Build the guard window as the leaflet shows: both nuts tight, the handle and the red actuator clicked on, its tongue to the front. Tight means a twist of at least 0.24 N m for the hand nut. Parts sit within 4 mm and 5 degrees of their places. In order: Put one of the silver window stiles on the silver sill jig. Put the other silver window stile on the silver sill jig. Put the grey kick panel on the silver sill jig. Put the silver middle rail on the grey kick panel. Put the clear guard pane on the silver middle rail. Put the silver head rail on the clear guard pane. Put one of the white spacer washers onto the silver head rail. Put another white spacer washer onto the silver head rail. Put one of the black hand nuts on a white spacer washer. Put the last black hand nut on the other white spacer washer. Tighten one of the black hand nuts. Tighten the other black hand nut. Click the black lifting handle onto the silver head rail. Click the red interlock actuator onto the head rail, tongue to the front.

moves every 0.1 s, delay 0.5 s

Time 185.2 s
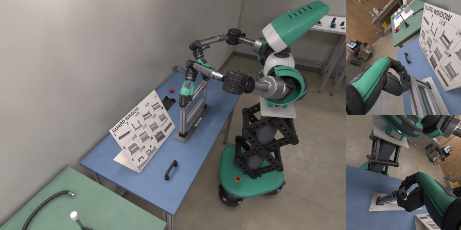C541 R552691568500600500548500412026t514526624i524566625m506567625r490540560l479540554e609645632 L513691496501600499550500587025t517473624i524432625m506433625r490460560l479461554e567626443

R501500500500549500500 L500500499501550500500t499477493e525516467
R501500499500548500500 L500500499501549500500i499512497r500499499l500499499
R501500499500547501500t505527491r500502499l500501500 L499500498501548500500
R501500499500545501500 L499500498501547500500
R500500499501545500500 L499500499501545500500m499510496r500499499
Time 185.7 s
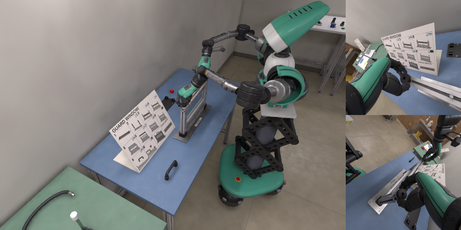C541 R553691569499600500460500408025t514526624i524565625m506567625r490541557l479541551e627641643 L513691495500600498599500511026t516473624i524432625m506433625r490459557l479459552e579631422

R500500499501546500500e478484486 L499499499501546500500t500478493i498511497
R500500499501548500500 L498499499501548499500
R500500500501550500500 L498500499501551499500
R499500500501552500500e460485467 L498500500501553499500e473514525
R500500499501550499500 L499499500501551499500t501477492i498512496
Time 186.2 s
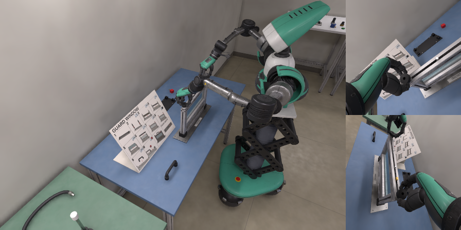C541 R553691568499600500406499466025t514526624i524565625m507567625r490543556l478542551e628635643 L513691495499600498575499433026t515473624i524432625m507433625r490458556l478458551e585638414

R500500499501541499500t505526492 L499499500501542499500
R500500499501529499500 L500499501500530499500t501476492i498513496m500511496
R501500500501515500500 L501499501500515499500t501474491i498514496m500512495
Lt501473490m500513495
Rt504525492i498489497m499487495
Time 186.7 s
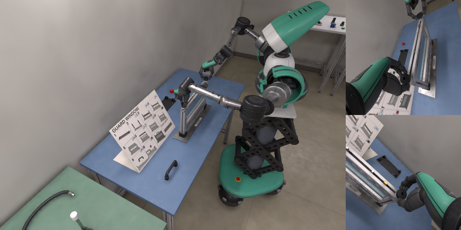C541 R553691568499600499413499549025t515526624i524566625m507567625r490543556l478542551e612628630 L512691495499600500497499400026t515473624i524432625m506433625r490457556l478458550e575643424

L500499500500500500500
L500499500t501474491
Rt504523492m500488495
Rt502516496i498493498m500492497 Lt500483495i499510498m500508497
R500500500500499500500t501504499i500498499m500498499 L500499500500499500500t500496499i500502499m500502499
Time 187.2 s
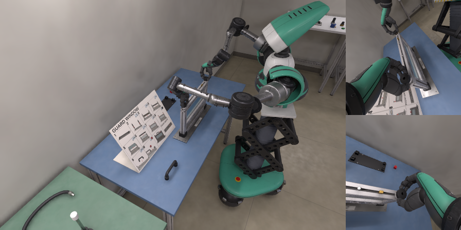C541 R553691568499600500435499576025t515526624i524566625m507567625r490543556l478542551e606627624 L512691495500600501463501407025t515473624i524432625m505433625r490457556l478458550e570644430

R500500500500496500500t500499500i500501500m500501500e503497502 L500499500500495500500t500501500i500499500m500499500
R500500500500488500500t500499500i500501500m500501500e509497509 L501499500500487500500t500501500i500498500m500499500
R501500501500477500500t500498500i500502500m500502500 L501499500500477500500t500501500i500498500m500498500
R501500501500463500500t500498500i500502500m500502500 L501500500499463500500t500502500i500498500m500498500e523495473
R501499501500453500500t500495500i500505500m500504500r500499502l500499501 L502500500499452500500t500506500i499496500m500496500r500501502l500501501
R501498501500450500500t500497500r500496504l501498505 L502499500500449501500t500505500m500496500r500502506l501502505
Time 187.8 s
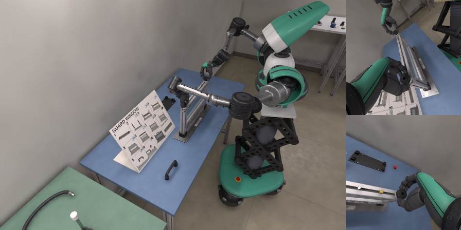C541 R553691568499600500433499574028t515525624i525567625m506568625r490543556l478542551e606627624 L512691495500600501465501406028t515474624i524431625m505432625r490457556l478458550e571644429

R501500501499451500500i499503500r500499505l500499503 L502499500501450501500t500503500m501498500r500501505l500501504
R500499501499453500500r500499503l501498505e533513522 L501499501501452501500i500501500r500501503l501502504e516493487
R499500501499453501500r500501504l501499504 L500500501501453500500i500501500r500500502l500501504
R499499501499454501500 L500500501500453500500l500501504
R499499501499454500500r500501503l500500502 L500499501500452500500r500500502
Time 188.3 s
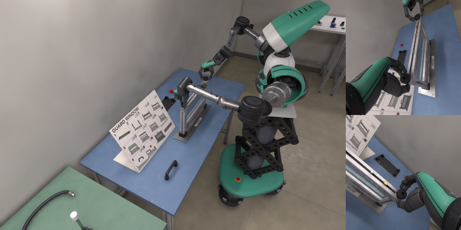C541 R553691568500600501402500520037t516520624i525572625m506573625r490542558l478541553e619630637 L513691495500600499529499404038t515479624i524426625m505427625r490459558l478459552e581642418

R499499501499454500500r500500502l500500502 L500500501500452500500r500500502
R498499501499453500500 L500500501499451500500l501500501e481485521
R498499500499451500500r500499501e481520494 L500500501499450500500r500500502
R499500500499449499500r500499501 L499500501499448500500r500500502
R500501500499448499500 L499501500499446499500e471487542
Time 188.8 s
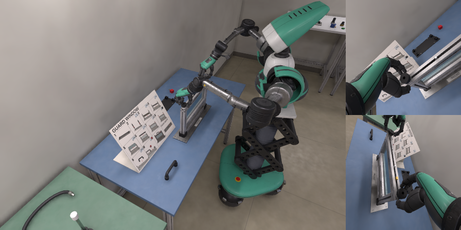C541 R553691568500600501418501442038t516520624i524573625m506573625r490541563l479539558e630637644 L513691495500600499590500457039t515480624i524427625m506426625r490459562l478461558e584639415

R499500499499447500500 L500500500499446499500
R499499499499446500500e461505472 L500500500499445499500e476492547
R500499499500446499500 L500501500499445499500
R500499499501450499500e464497466 L500500501498448499500e484493546
R500500499501459499500 L501500501499458498500e490490537
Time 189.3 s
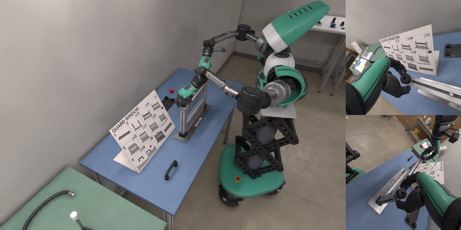C541 R553691569499600501490500400038t516520624i524573625m506573625r490540565l479539560e620645640 L513691496500600501591500542039t515480624i524427625m506426625r490459565l479461559e573632429

R500499500501471500500 L501499501499471499500e495489528
R501500500501485500500e490495488 L502499500500485499500
hold
L501499500
hold
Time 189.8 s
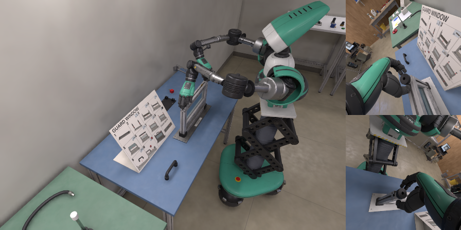C541 R552691568499600499569499428038t516520624i524573625m506573625r490540566l479539560e603646626 L512691496500600500525500597039t515480624i524427625m506426625r490459565l479461559e564628450

hold
R499499500
Rt499503500i500497500m500496500 Lt500496500i500504500m500504500
Rt499509500i500496500m500495500 Lt500495500i500505500m500505500
Rt500504500i500496500m500495500 Lt500495500i500505500m500505500
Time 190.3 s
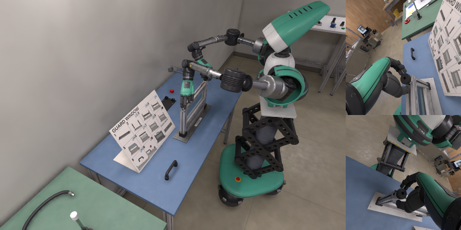C541 R552691568500600499578500438038t516520624i524573625m506573625r490540566l479539560e601645623 L513691496501600500512500599039t515480624i524427625m506426625r490459565l479461559e564627453

Rt500504500i500496500m500494500 Lt500495500i500505500m500505500
Rt500501500i500499500m500498499 Lt500498500i500501500m500501500
Rt501513497i499495499m500494498r500500499l500500498 Lt501488497i499506499m500506498r500500499l500499499
Rt502524493i499491498m500490496r500500497 Lt502477493i499510497m499510496r500500497l500500497
Rt503528490i499487496m499487494l501500497 Lt503472490i498514496m499513495
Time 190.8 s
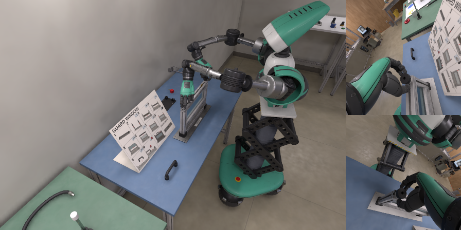C541 R552691568500600500578500438030t515525624i524570625m506570626r490540566l479539560e601644623 L513691496501600500512500599031t515476624i524431625m506431625r490459565l479461559e564627453

R501500500500503500500t503526491r500500497 L500499500500503500500m499513495r500500497l501500497
R501500501500512500500t503526491i498485496m499485494r500500497l501501497 L500499500500512500500t503473491i498515496m500514495r499500497l501499497
R500499501500524500500i498486496m500486495 L501499500500524500500
R501499501500538500500r500500497l500500498 L501499500500539500500r500500497l500500498e511493474
R501500501500548500500t505527490r500501497l500500498 L501499500500549501500t502474491m500513495r500499497l500500498
R502500501500552500500e538495532 L502499500500553501500t501475492i498514496m500512496l500500498
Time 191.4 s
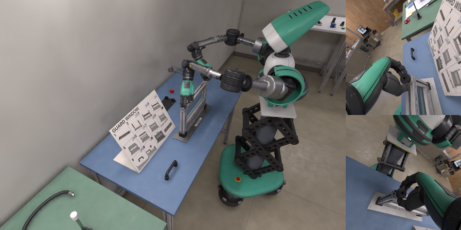C541 R552691568500600500578500437025t514528624i524569625m506568625r490540563l479539557e601645623 L513691496501600500512500599026t515473624i524432625m506433625r491459563l479461557e564627453

R502500501500553501500r500501498l500501498 L502500499500554500500t501476492i498513496m500511496r500499498l500499498
R502500500500554501500 L501500499500554500500t501477493r500499498e525510454
R501500500499553501500i497486496r499501498l500501498 L501500499501554500500t501478493i498512497l500499499
R501500500499551500500e529486513 L501499499501552500500r499499499l500499499e527516461
R501500499499549500500 L500499499501550500500m500511496
